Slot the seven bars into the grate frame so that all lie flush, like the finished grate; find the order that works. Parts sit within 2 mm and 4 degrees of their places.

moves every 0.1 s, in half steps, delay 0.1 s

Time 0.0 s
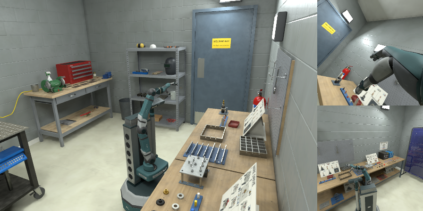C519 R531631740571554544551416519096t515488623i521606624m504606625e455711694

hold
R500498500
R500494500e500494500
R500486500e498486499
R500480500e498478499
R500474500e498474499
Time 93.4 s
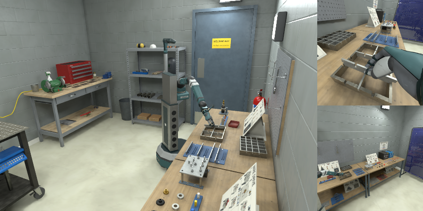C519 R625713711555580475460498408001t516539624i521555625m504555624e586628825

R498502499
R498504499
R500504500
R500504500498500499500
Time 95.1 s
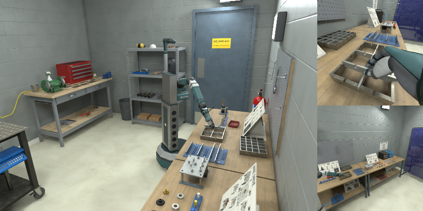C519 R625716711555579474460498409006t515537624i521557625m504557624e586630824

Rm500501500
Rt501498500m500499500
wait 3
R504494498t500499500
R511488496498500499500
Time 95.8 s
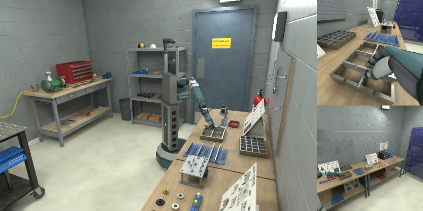C519 R625716711555579474460498409009t516535624i521559625m504558624e586630824

R524490491496500495500t500499500i500501500m500501500
R532498487496500492500t499499500m500502501
R527510488495500494500i500502500
R513514492
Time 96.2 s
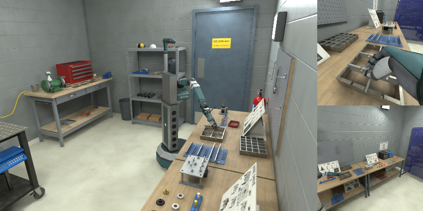C519 R631714709558576472460497409011t516533624i521559625m504559625e588632824

R505508496m500501500
R503502500m500501500
hold
hold
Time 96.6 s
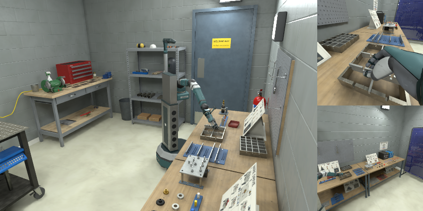C519 R632716708559575471460496409013t515533624i521561625m504561625e589635823

R497498500501502498500t500505500i500496500m500496500
hold
Ri500496500m500495500
Rt500504500i500496500m500495500
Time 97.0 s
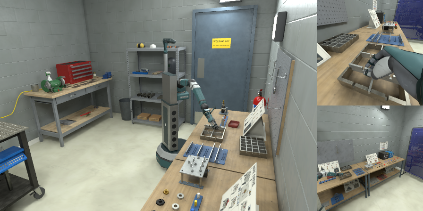C519 R632716708559575471459497409006t515537624i521557625m504557625e589635823

Rt500499500i500496500m500495500
R500498500i500495500m501500500
R500494500t500508498i500497499m500499499
R500492500t501516495i499494497m500497498
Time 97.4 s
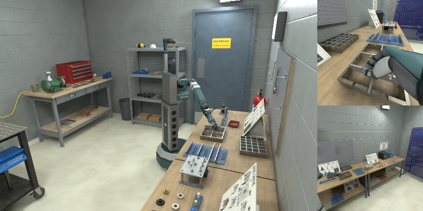C519 R632716708559575471459497409004t515535625i521554626m504555626e589635823

R500492500t502521492i499491495m500494497
Ri499490495
Ri499489495m501493497
Rt502517493
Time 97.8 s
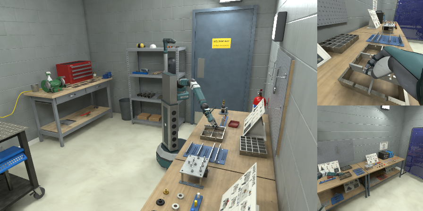C519 R632715708559575471459497409001t515539624i521555625m504555625e589634824

R500498500498500499500
R502496501496500499500
R502494501494500498500
R503494502492500497500
R503494502492500497500
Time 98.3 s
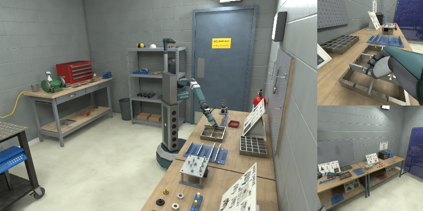C519 R632714708560574469459495409001t515539624i520555625m505555625e589634824

R503496500
R504498498498500499500
R506498499
R506498499498500499500
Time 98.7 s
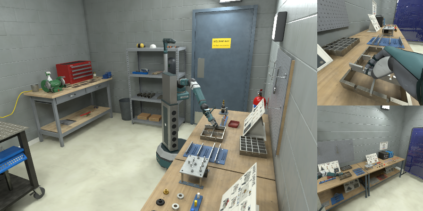C519 R633714708561572467459493409001t515539624i520555625m505555625e589633824

R503502500
R500506500
hold
hold
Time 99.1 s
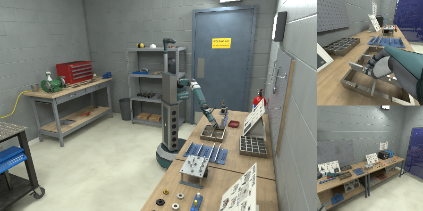C519 R634714707561571466459492409001t515539624i520555625m505555625e589634824

R499500502
hold
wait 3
R497500500
hold
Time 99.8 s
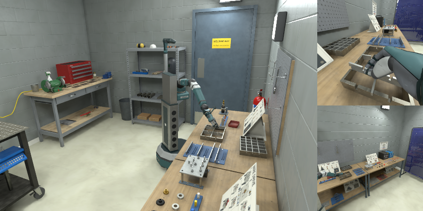C519 R633714708561571466459492409001t515539624i520555625m505555625e589634824

hold
hold
R500500500503498502500
R500502500504498505500
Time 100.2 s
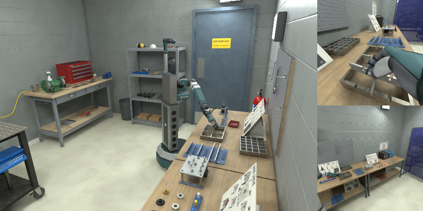C519 R633715708561572466459492409001t515539624i520555625m505555625e589634824

R500502500504498505500
R500502500504498505500
R500502500505496506500
R500502500505496506500
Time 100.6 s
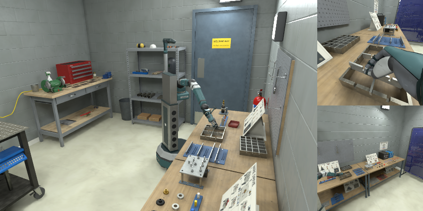C519 R633716708559575470461494408001t515539624i520555625m505555625e589635824

R500504500
R499504502
R499506502
R499506502502500501500
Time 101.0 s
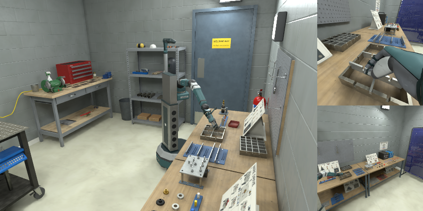C519 R633717708557577472462494408001t515539624i520555625m505554625e589636823

R500506500
R500506500503498502500
R501508498502498504500
R503508500502498504500
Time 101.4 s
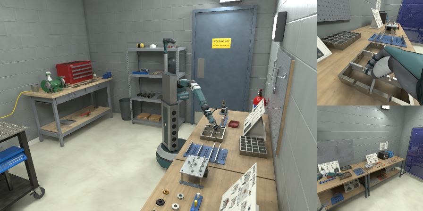C519 R633719707557578474463495407001t515539624i520555625m505554625e590638823

hold
hold
R500502500t502513495i500492497m500495497
Rt501504499i500497499m500498499
Rt500499500i500501500m500501500
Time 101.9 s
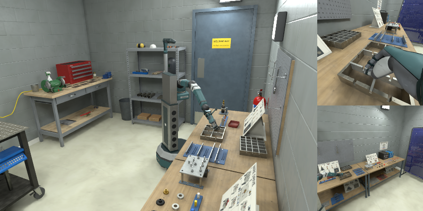C519 R633719707556579475464496407001t516539624i521555625m505554625e590640823

Rt500497500i500503500m500503500
Rt500497500i500504500m500504500
hold
Rt500498500m500504500
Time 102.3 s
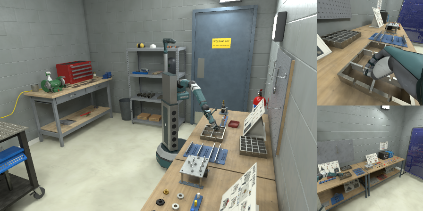C519 R634720707556579475464496407008t515535624i521558625m504557625e590640823

Ri500501500
Ri500501500
Rt500499500
R500496500
R500486500
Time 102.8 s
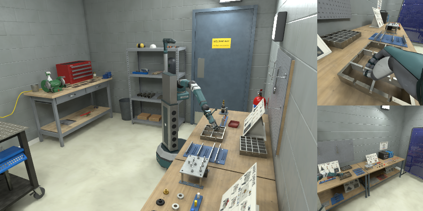C519 R634720707556579475464496407012t515534624i521560625m504561625e590640823

R502472501
R502450504500498503500
R503436510504494508500
R505448519505488516500i500501500
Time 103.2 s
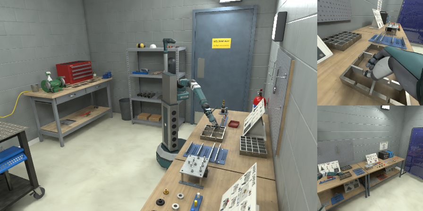C519 R634714708555579475464495407012t515533624i521560625m504561625e590635824

R509472527507480523500
R511490528508478526500
R511494528508478526500
R511496528509476524500
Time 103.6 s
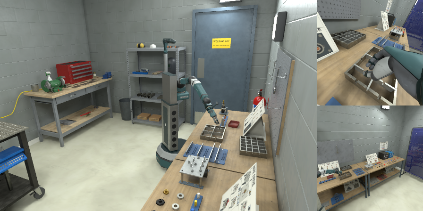C519 R635707713545588485477495403013t515533624i521561625m504561625e590627826

R511496528507476523500
R511498526507480520500
R508498519506484515500
R504498511504492508500
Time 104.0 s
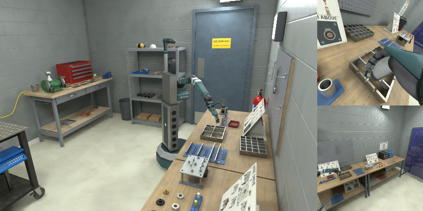C519 R636706719531595497494499400013t515533624i521561625m504561625e592625827

R502500504
hold
R500500500500500500500
R500500500
B498500501
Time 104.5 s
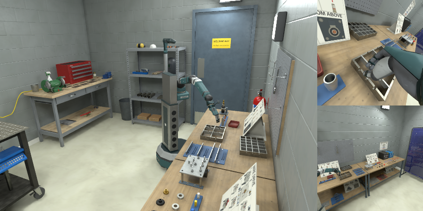C519 R637706721528596500498500400013t515533624i521561625m504561625e592625828

B495500503
B492500505
B488500508
B484500510
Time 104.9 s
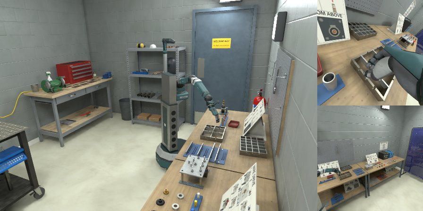C519 R636706721528596500499500400013t515533624i521561625m504561625e591625827

B481500512
B478500513
B475500516
B471499518
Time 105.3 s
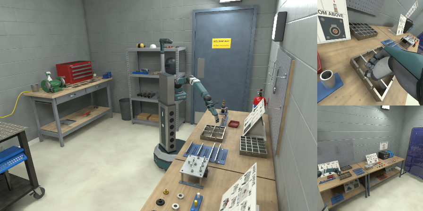C519 R635706720528596501503500400013t515533624i521561625m504561625e586625825

B468499520
R502500501 B464499521
B461499522
B459499525
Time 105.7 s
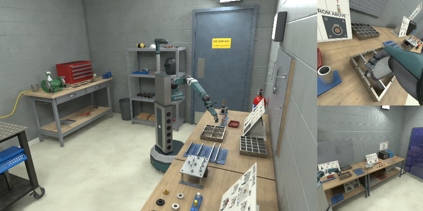C519 R633706720528596503509500400013t515533624i521561625m504561625e578625822

B456499526
B453499528
B450499530
B447498532
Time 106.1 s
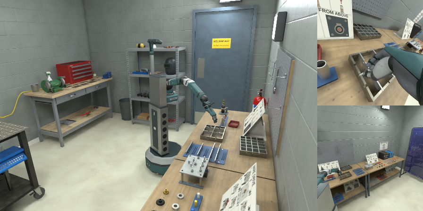C519 R629706719527596505517500402013t515533624i521561625m504561625e566625817

B445498534
B443498534
R500500500 B440498535
B438498537
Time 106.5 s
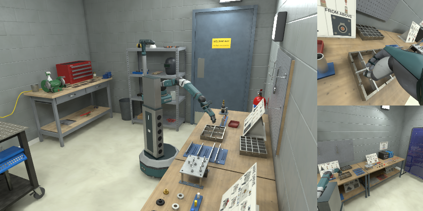C519 R625706718527596508528500404013t515533624i521561625m504561625e553625809

B436498539
B435497540
B433497541
B431497540
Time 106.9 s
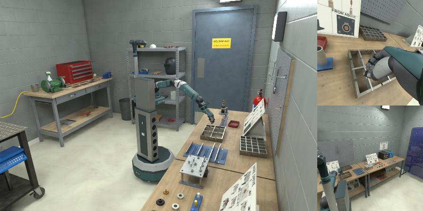C519 R621706717526596511539500408013t515533624i521561625m504561625e538625798

B429497541
B428497543
B427497543
B426497544
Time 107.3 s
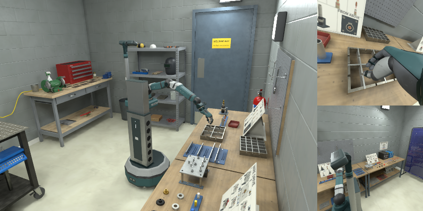C519 R616706713524596514551500414013t515533624i521561625m504561625e524625783

B425497545
B425497545
B424496546
B423496546
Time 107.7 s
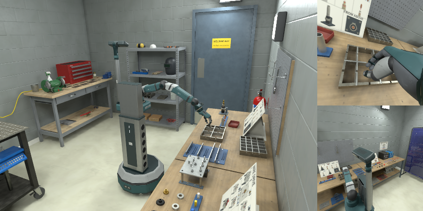C519 R611706710522596517562500421013t515533624i521561625m504561625e510625766

B424496545
B424497544
B424496545
B424496546
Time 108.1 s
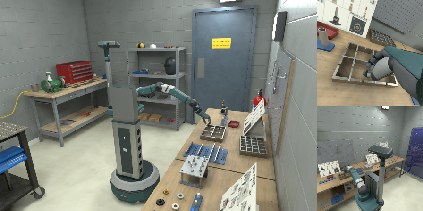C519 R607706705519596520572500431013t515533624i521561625m504561625e499625747

B424496545
B425497542
B425497543
B426497544
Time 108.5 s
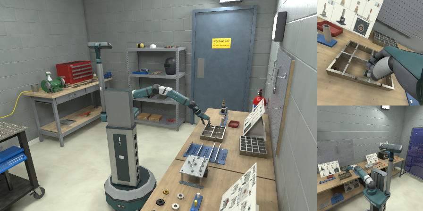C519 R604706700516596523581500442013t515533624i521561625m504561625e491625727

B428497544
B430497542
B431497541
B432497540
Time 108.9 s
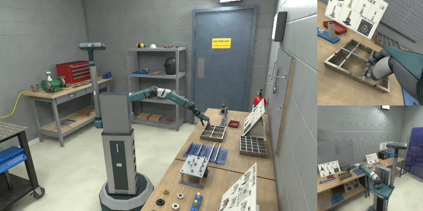C519 R601706696513596525588500453013t515533624i521561625m504561625e486625707

B433497539
B435497538
B437497536
B440498534
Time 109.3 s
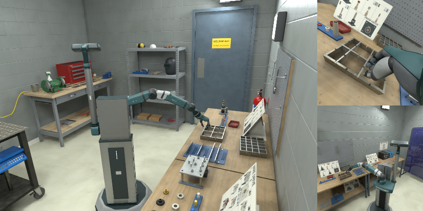C519 R600706691510596526594500465013t515533624i521561625m504561625e484625687

B442498532
B444498532
B446498530
B449499528
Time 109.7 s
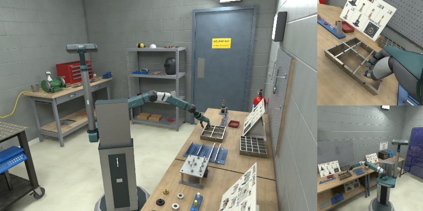C519 R598706687507596527597500475013t515533624i521561625m504561625e484625670

B452499526
B455499526
B457499525
R500500500 B460499523
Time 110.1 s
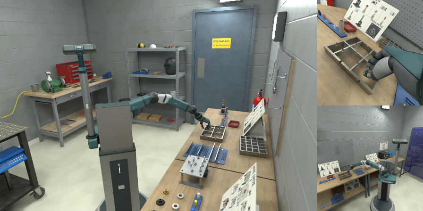C519 R598706683505596527599500483013t515533624i521561625m504561625e485625656

B463499520
B467499518
R500500500 B470499516
B473500514
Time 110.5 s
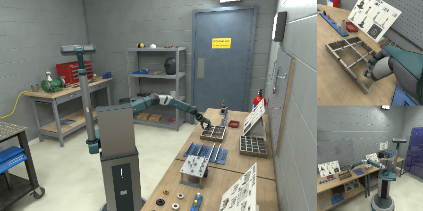C519 R598706680503596528599500490013t515533624i521561625m504561625e487625646

B476500512
B479500511
B483500510
B487500508
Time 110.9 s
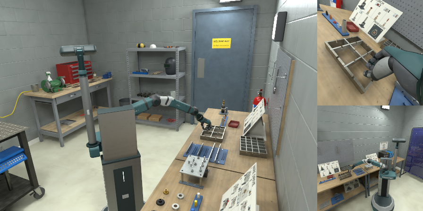C519 R598706677502596528600500494013t515533624i521561625m504561625e489625638

R500500500 B490500508
B493500506
hold
B500500497
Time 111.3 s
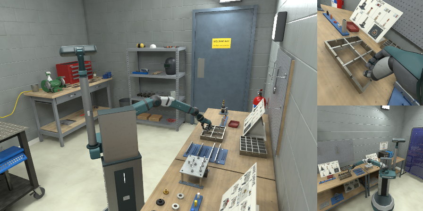C519 R599706676501596528600500495013t515533624i521561625m504561625e490625635

B500500484
B500500467
R501498496 B500500451
R500498497 B500500440
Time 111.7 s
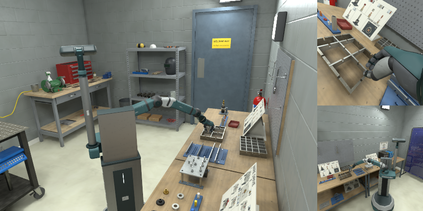C519 R604706664503596528599500488013t515533624i521561625m504561625e492625631

R501500498 B500500434
B500500431
B500500431
B500500437
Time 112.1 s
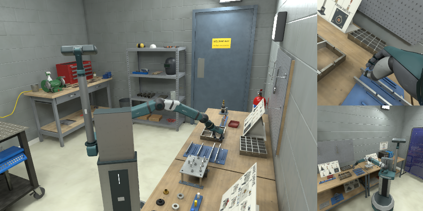C519 R613706625509596526595500469013t515533624i521561625m504561625e497625617

B500500447
B499500459
R499500502 B499500474
hold
